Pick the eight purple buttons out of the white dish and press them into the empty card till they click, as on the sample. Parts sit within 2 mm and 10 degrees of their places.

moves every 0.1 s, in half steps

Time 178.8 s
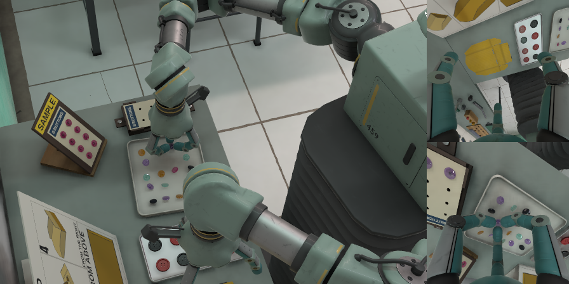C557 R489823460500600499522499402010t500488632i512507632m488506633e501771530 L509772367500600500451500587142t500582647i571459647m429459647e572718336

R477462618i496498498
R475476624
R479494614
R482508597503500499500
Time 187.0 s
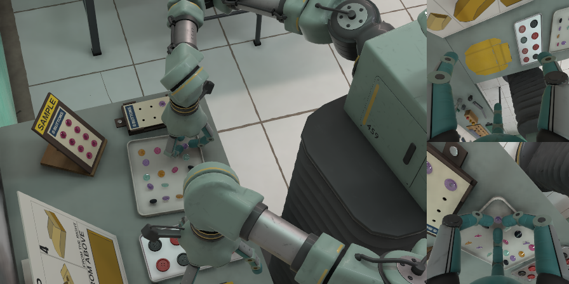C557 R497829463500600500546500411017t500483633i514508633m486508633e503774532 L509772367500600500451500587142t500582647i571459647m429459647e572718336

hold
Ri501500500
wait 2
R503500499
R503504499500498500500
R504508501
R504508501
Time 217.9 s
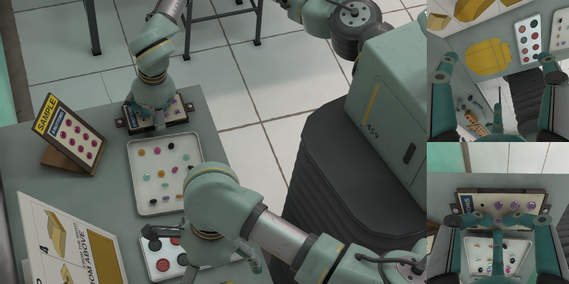C557 R479827480500600500598500479017t500484632i515508632m486508632e510765544 L509772367500600500451500587142t500582647i571459647m429459647e572718336

R525458461500488500500t500503500i497499500m503498500
R537456436500484500500t500505500i496498500m504498500
R549458415500482500500m504498500
R558464399500480500500t500504500i496498500m504498500
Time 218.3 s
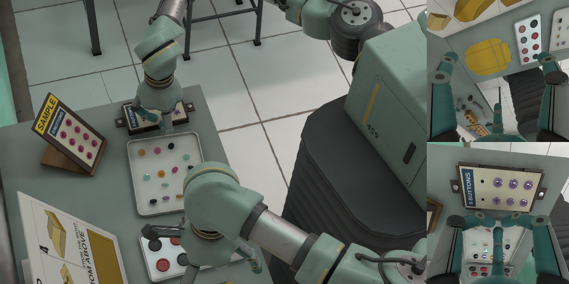C557 R484821472500600500599500487010t500488632i512507632m489507632e506764539 L509772367500600500451500587142t500582647i571459647m429459647e572718336

R561472391500478500500t500504500i496498500m504498500
R563482388501478498500t500504500i496498500m504497500
R563490388501478498500t500504500i496497500m504497500
R558498399498480499500t500504500i496497500m504497500
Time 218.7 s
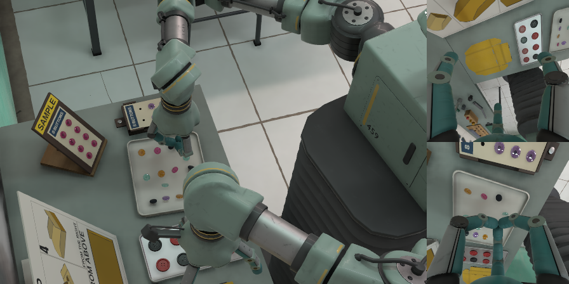C557 R492818456500600500600500498002t500492632i508505633m492505633e497765523 L509772367500600500451500587142t500582647i571459647m429459647e572718336

R549504415498482499500t500504500i496497500m504498500
R539510437498484499500t500503498i497498497m504498497
R529514454500486500500t500505497i494497495m506496495
R519514469500490500500i494496495m507496495
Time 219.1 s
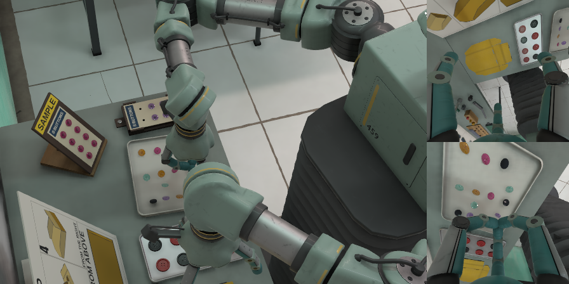C557 R500819442500600500600500509000t500493633i507504633m494504634e493767511 L509772367500600500451500587142t500582647i571459647m429459647e572718336

R511512484500492500500t500505497
R506508492
R504504498
hold
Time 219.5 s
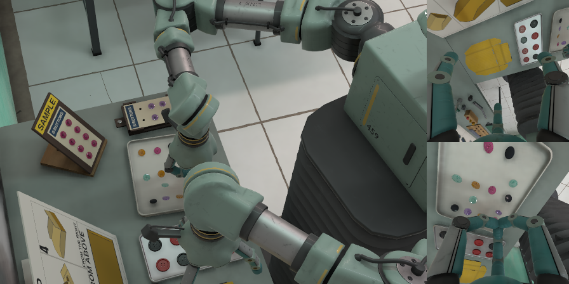C557 R502821439501600500599499512000t500493633i507504633m494504634e493768508 L509772367500600500451500587142t500582647i571459647m429459647e572718336

hold
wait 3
R503504499
R503512502500498500500
R505526503
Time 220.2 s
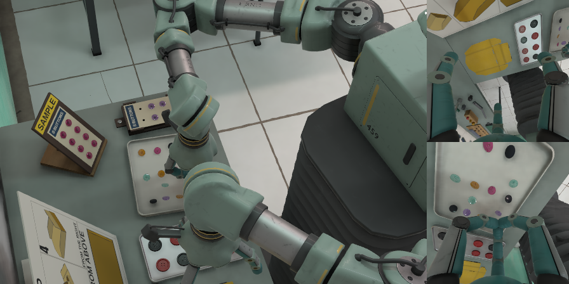C557 R502823439501600500599499513000t500493633i507504633m494504634e493769509 L509772367500600500451500587142t500582647i571459647m429459647e572718336

R504536505499498502500
R505538503
R503530502
R504518501
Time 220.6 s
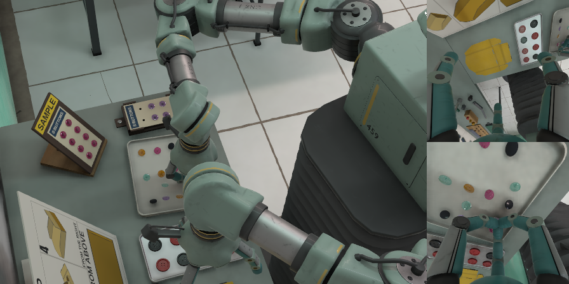C557 R502829440500600500599500513000t500493633i507504633m494504634e494772510 L509772367500600500451500587142t500582647i571459647m429459647e572718336

R502508501
hold
hold
R503496499
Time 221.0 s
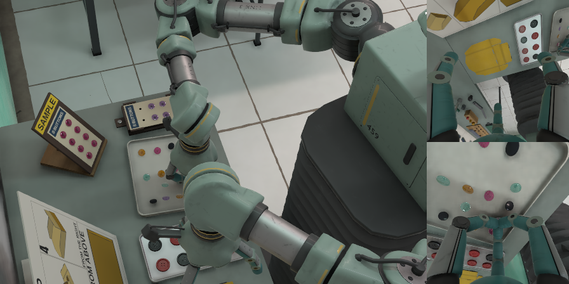C557 R502830440500600500599500513000t500493633i507504633m494504634e494773510 L509772367500600500451500587142t500582647i571459647m429459647e572718336

R503492499
R503490499t500501498i497498497m502498497
R503490499t500494499i503502498m496502498
Rt500489500i508504499m491505499
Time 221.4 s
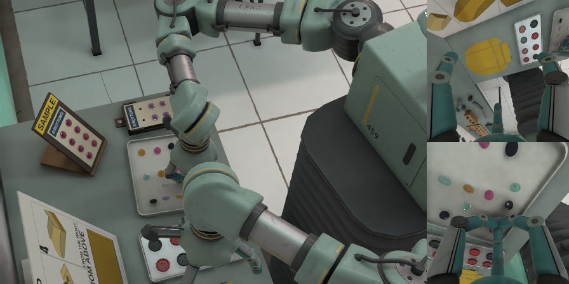C557 R502829440500600500599500513002t500491632i508505632m492504632e494773510 L509772367500600500451500587142t500582647i571459647m429459647e572718336

Ri508505500
hold
Rt500498500
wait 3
R503500499
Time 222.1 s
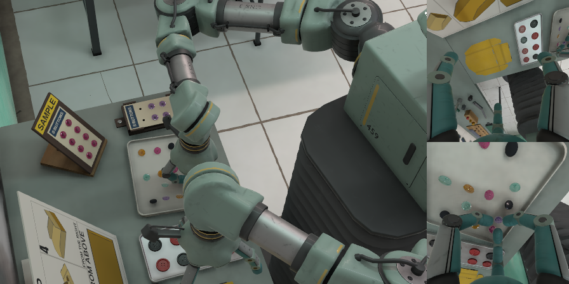C557 R502829440500600500599500513019t500482633i515509633m485509633e494773510 L509772367500600500451500587142t500582647i571459647m429459647e572718336

R502504501
R502508501502500501500
R502508501
hold
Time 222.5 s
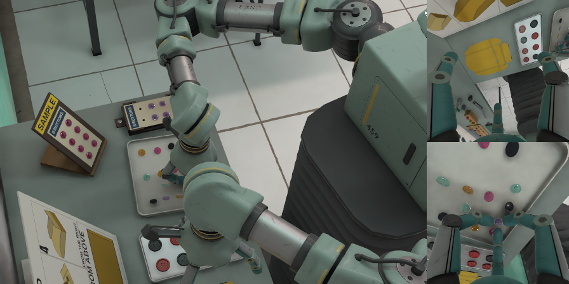C557 R502830440500600500599500513019t500482633i515509633m485509633e494773510 L509772367500600500451500587142t500582647i571459647m429459647e572718336

hold
R503498499500502500500
R503498499t500506500i496497500m505498500
hold
Ri496497500m505497500
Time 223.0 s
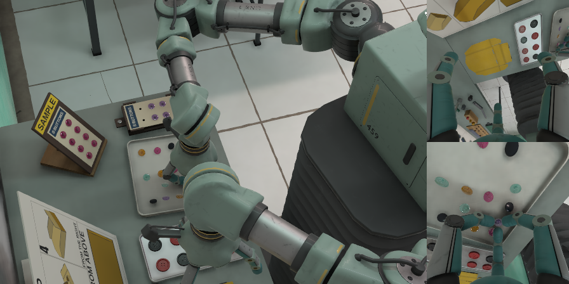C557 R502830440500600500599500513012t500486633i513507633m488508633e494773510 L509772367500600500451500587142t500582647i571459647m429459647e572718336

Rt500505500i495497500m505497500
Rt500500499i499500499m501499499
Rt500502498i496498497m504498497
Rt500503496i495497495m505497495
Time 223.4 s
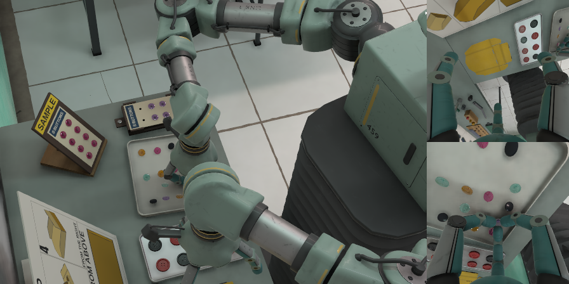C557 R502830440500600500599500513010t500488633i512507633m489507633e494773510 L509772367500600500451500587142t500582647i571459647m429459647e572718336

Ri495497496
Rt500503498
hold
hold
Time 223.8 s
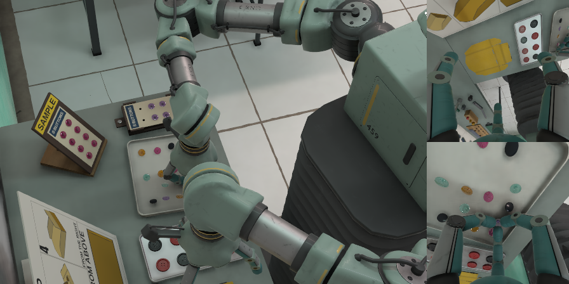C557 R502830440500600500599500513010t500487632i512506633m489506633e494773510 L509772367500600500451500587142t500582647i571459647m429459647e572718336

R501488503500502500500
R498476506500504500500
R489462519500508500500
R479454534500510500500
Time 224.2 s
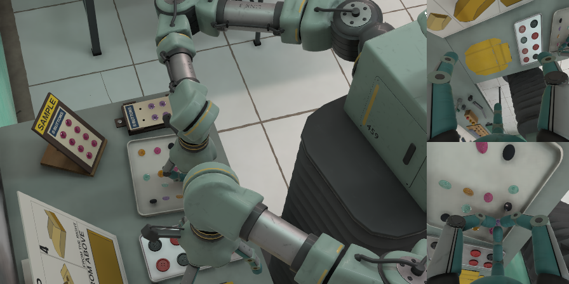C557 R501828441500600500599500511010t500487633i512506633m489506633e494772511 L509772367500600500451500587142t500582647i571459647m429459647e572718336

R463452557500512500500
R451454578500514500500
R439460592500516500500
R433468600500518500500
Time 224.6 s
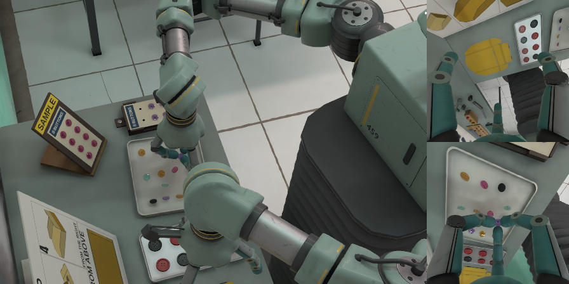C557 R494821452500600500600500503010t500487633i512506633m489506633e497766522 L509772367500600500451500587142t500582647i571459647m429459647e572718336

R431478603500520500500
R430486605502520501500
R431494603502520501500
R434500603502518501500
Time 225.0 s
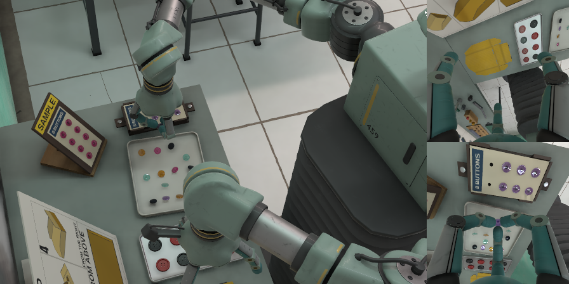C557 R482818470500600500600500492010t500487633i512506633m489506633e504763536 L509772367500600500451500587142t500582647i571459647m429459647e572718336

R442508591500516500500
R452514576500514500500
R464518555502512501500
R477520537502512501500
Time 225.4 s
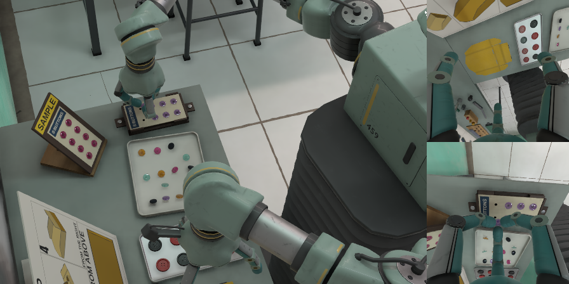C557 R474820482501600500599499484010t500487633i512506633m489506633e509762543 L509772367500600500451500587142t500582647i571459647m429459647e572718336

R488518521
R495514511499508502500
R499508504
hold
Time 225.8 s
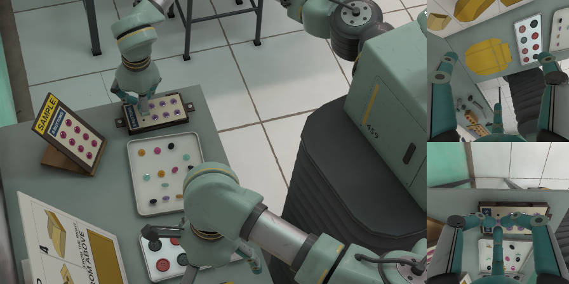C557 R471823486500600500598500479010t500487633i512506633m489506633e510763545 L509773367500600500451500587142t500582647i571459647m429459647e572718336

hold
R503498499
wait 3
R503500499
R502504501
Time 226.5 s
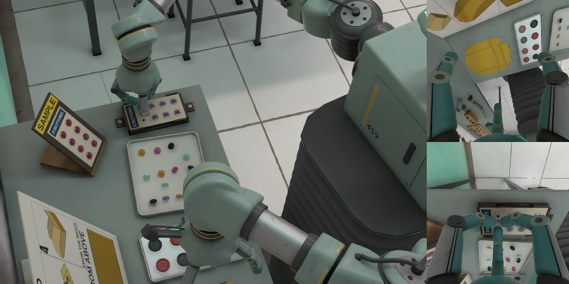C557 R471824486500600500598500478010t500487633i512506633m489506633e510763545 L509772367500600500451500587142t500582647i571459647m429459647e572718336

R502508501
R502510501
R503510499
R503510499
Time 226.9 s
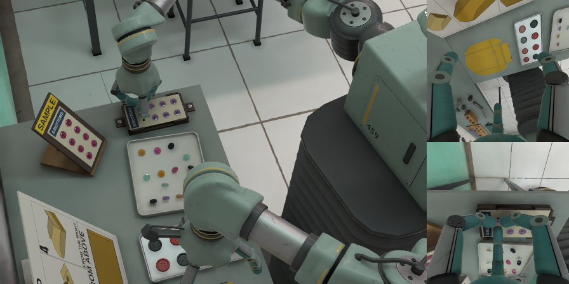C557 R471826486500600500598500478010t500487633i512506633m489506633e511764545 L509772367500600500451500587142t500582647i571459647m429459647e572718336

R503508499
R503506499
R503506499
R503504499
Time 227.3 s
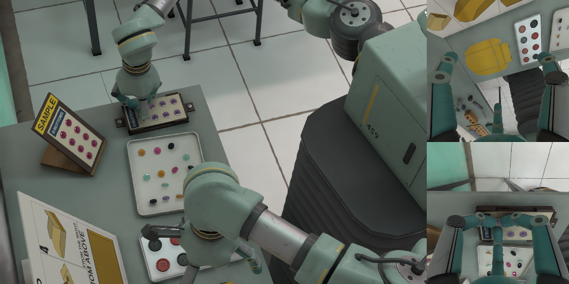C557 R471828486500600500598500478010t500487633i512506633m489506633e511765545 L509772367500600500451500587142t500582647i571459647m429459647e572718336

R503504499
R503504499
R503504499
R503504499
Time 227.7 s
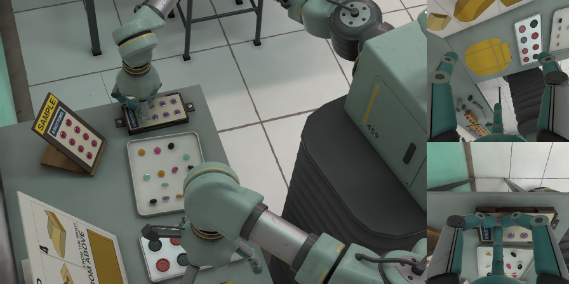C557 R471829486500600500598500478010t500487632i512506632m489506632e511765545 L509772367500600500451500587142t500582647i571459647m429459647e572718336

R503504499i496497497m505498497
R503506499
R503498499
hold
hold
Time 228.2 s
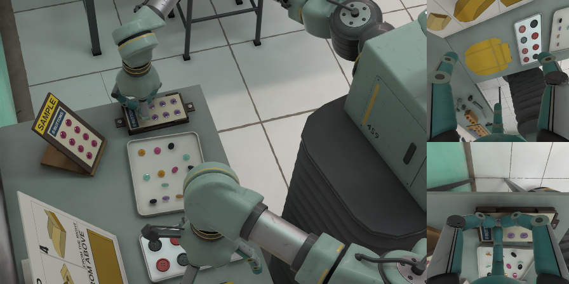C557 R471829486500600500598500478010t500488632i512506632m489507632e511765545 L509773367500600500451500587142t500582647i571459647m429459647e572718336

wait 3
Rt500502499i497498498m503499498
R503496499t500501500i499500500m501500500
Rt500499500i501501500m499501500
Rt500497500i503501500m498501500
Rt500496500i503502500m497502500
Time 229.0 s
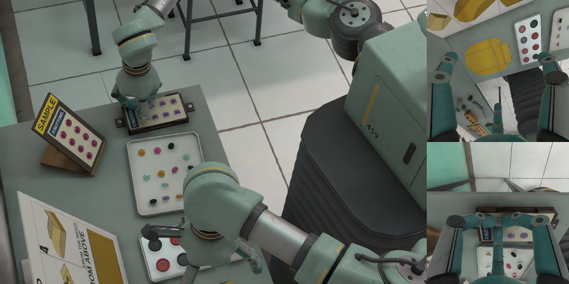C557 R471828486500600500598500478011t500487632i512507632m488507632e511765545 L509772367500600500451500587142t500582647i571459647m429459647e572718336

Ri502501500
Rt500498500m498501500
hold
R503494499500502500500m499500500
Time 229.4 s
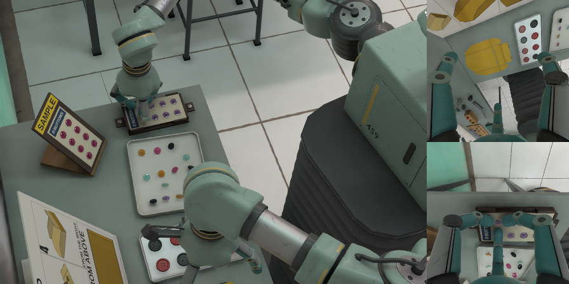C557 R471828486500600500598500478017t500483632i514508632m486509632e511765545 L509772367500600500451500587142t500582647i571459647m429459647e572718336

R503486495500508500500
R506476487500514500500
R509466472502520501500
R516462453502526501500t500505500i496498500m504498500
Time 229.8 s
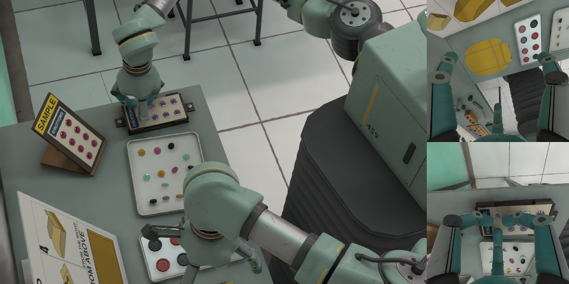C557 R472825484500600500596500471017t500483632i514508632m485508632e510764544 L509772367500600500451500587142t500582647i571459647m429459647e572718336

R523462431502532501500
R529466413500536500500t500505500i496498500m504498500
R532470401501540498500t500504500i496498500m504497500
R535474397501544498500t500504500i496498500m504497500
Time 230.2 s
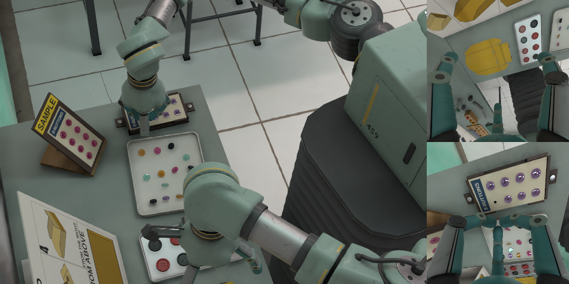C557 R476820470500600501588500452006t500489632i510506633m490506633e504765536 L509772367500600500451500587142t500582647i571459647m429459647e572718336

R535480393500546500500t500504500i496498500m504497500
R535484393500546500500t500504500i496498500m505498500
R536490391500546500500t500505500i496497500m505498500
R536494391500546500500t500502499i497498498m503499498
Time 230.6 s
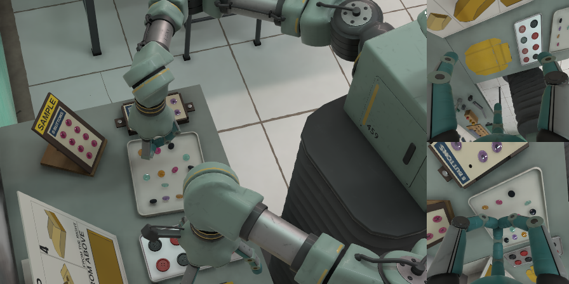C557 R481818452500600501572500431000t500493634i507504634m493504634e497767522 L509772367500600500451500587142t500582647i571459647m429459647e572718336

R536498391500546500500t500504497i494496496m506496495
R535502397500544500500t500505497i493496495m507496495
R531506412500540500500t500505497
R526510428500534500500
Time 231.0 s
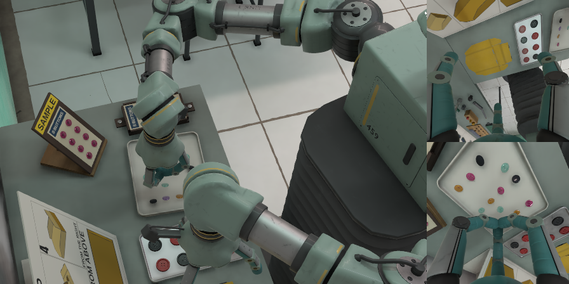C557 R486819436501600501553500415000t500493633i507504634m493504634e492771506 L509773367500600500451500587142t500582647i571459647m429459647e572718336

R519512448499528502500
R513512463499524502500
R509510480499520502500
R506508487500516500500
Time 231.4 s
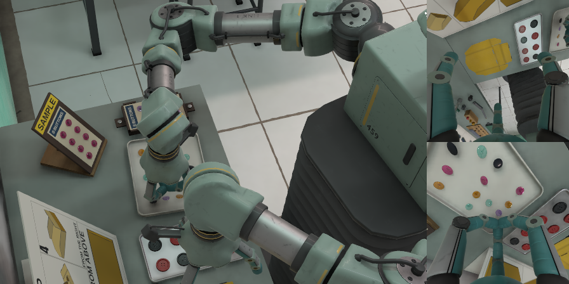C557 R488821431500600501542500409000t500493633i507504634m494504634e492774499 L509772367500600500451500587142t500582647i571459647m429459647e572718336

R503506495
hold
R503500499
hold
hold
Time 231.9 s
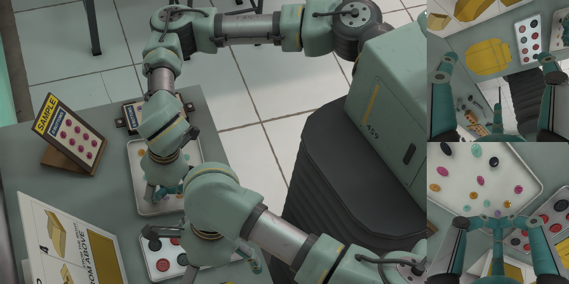C557 R488822430501600501538500408000t500493633i507504634m494504634e492775498 L509772367500600500451500587142t500582647i571459647m429459647e572718336

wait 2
R503504499
R503510499
R501524498
R502534497
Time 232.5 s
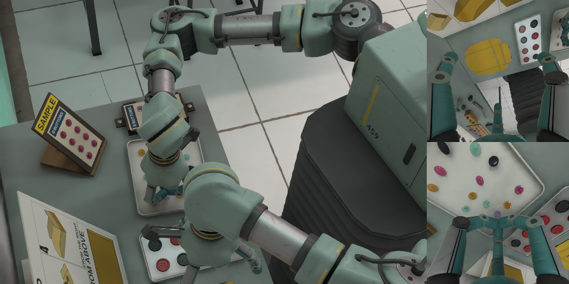C557 R488823430500600501538500408000t500493633i507504634m494504634e492777498 L509772367500600500451500587142t500582647i571459647m429459647e572718336

R504534498499500502500
R504528498
R503516499
hold
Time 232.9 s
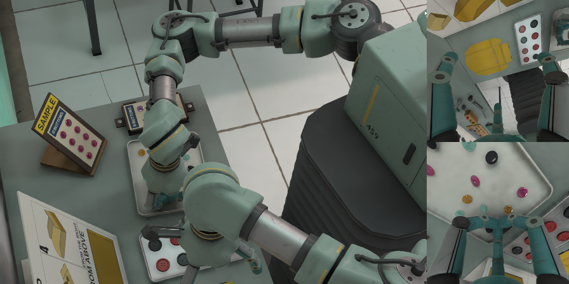C557 R488829429500600500538500408000t500493633i507504634m494504634e493780499 L509772367500600500451500587142t500582647i571459647m429459647e572718336

R500502500
hold
R503494499
R503490499m506496495
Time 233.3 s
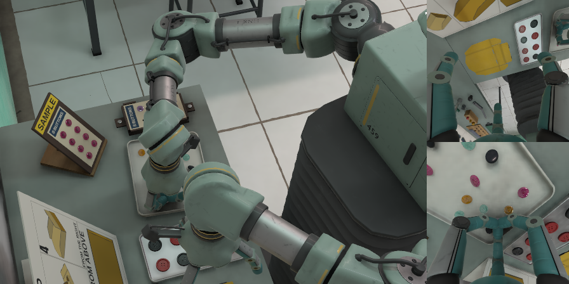C557 R488830429500600500538500408000t500493633i507504634m494504634e493780499 L509772367500600500451500587142t500582647i571459647m429459647e572718336

Rt500501498i497499497m503498497
R503490499t500494499i504502498m496502498
Rt500489500i508505499m492505499
Ri508505500m491505500
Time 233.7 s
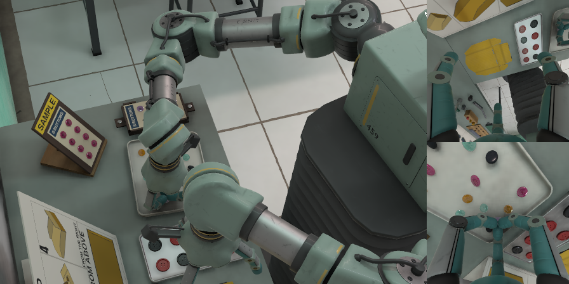C557 R488829429500600500538500408006t500488632i509505632m491505632e493780499 L509772367500600500451500587142t500582647i571459647m429459647e572718336

hold
hold
hold
hold
R502502501
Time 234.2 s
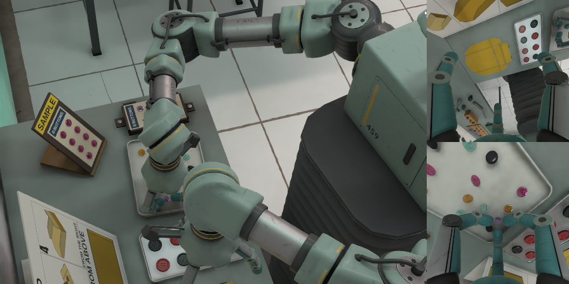C557 R488828429500600500538500408019t500482633i515509633m484509633e493779499 L509772367500600500451500587142t500582647i571459647m429459647e572718336

R500506500
R500508500
R501508498
R503504499
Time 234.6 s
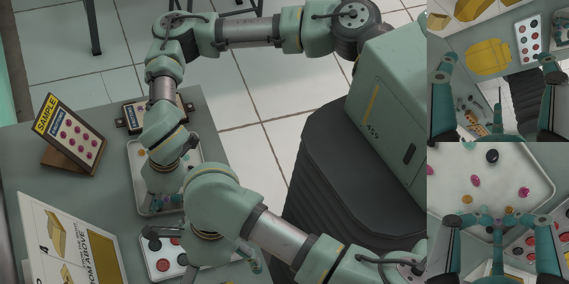C557 R488830429500600500538500408019t500482633i515509633m484509633e493780499 L509772367500600500451500587142t500582647i571459647m429459647e572718336

hold
hold
Rt500505500i496498500m504498500
Rt500506500i495497500m505497500
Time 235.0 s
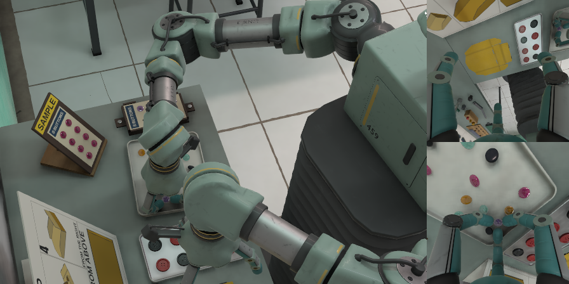C557 R488830429500600500538500408016t500484633i514508633m486508633e493781499 L509772367500600500451500587142t500582647i571459647m429459647e572718336

hold
Rt500505500i495497500m505497500
Rt500500499i499499499m501499499
Rt500502498i496498497m504498497
